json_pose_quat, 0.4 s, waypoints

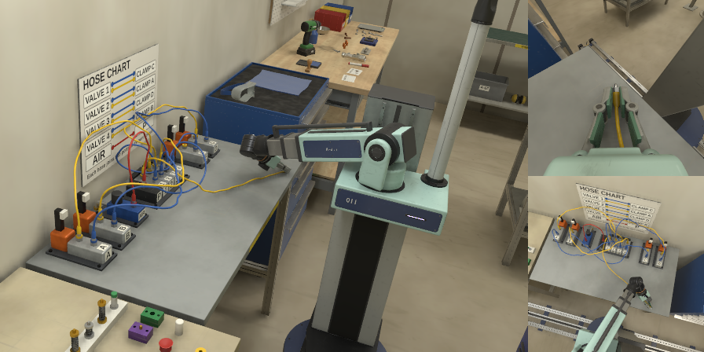R -254 -383 19, -64 51 -57, 62 78 0, 11. Base. Camera 1712 33 1020, -86 -22 -46, -30 94 12
{"arm": {"position": [-0.254, -0.383, 0.019], "rotation": [0.438, -0.291, -0.837, -0.152], "gripper": 0.011}, "base": [0.000, 0.000, 0.000]}

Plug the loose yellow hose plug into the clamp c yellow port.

{"arm": {"position": [-0.254, -0.384, 0.030], "rotation": [0.435, -0.292, -0.839, -0.150], "gripper": 0.000}}
